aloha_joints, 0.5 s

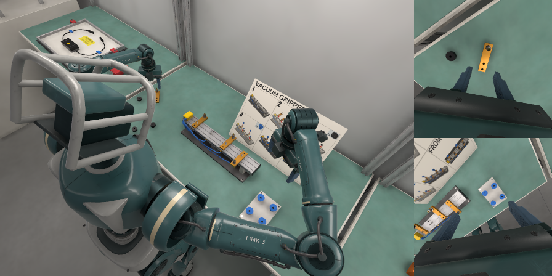R joints 118 72 -96 109 -74 107 -107, 386 -350 276, 0 0 -100, -55 -83 0, 110. L joints 91 55 -100 67 -85 82 55, 541 423 88, 0 -1 -100, 67 -74 1, 48. Torso joints 422. Base. Camera -68 -392 923, 48 36 -80, 60 -80 0
[1.594, 0.951, -1.751, 1.175, -1.486, 1.424, 0.953, 0.44, 2.066, 1.250, -1.667, 1.907, -1.297, 1.867, -1.866, 1.00, 0.422, 0.000, 0.000, 0.000]

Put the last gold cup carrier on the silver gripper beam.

[1.548, 0.941, -1.755, 1.160, -1.493, 1.374, 0.948, 0.44, 2.066, 1.250, -1.668, 1.906, -1.297, 1.867, -1.866, 1.00, 0.422, 0.000, 0.000, 0.000]
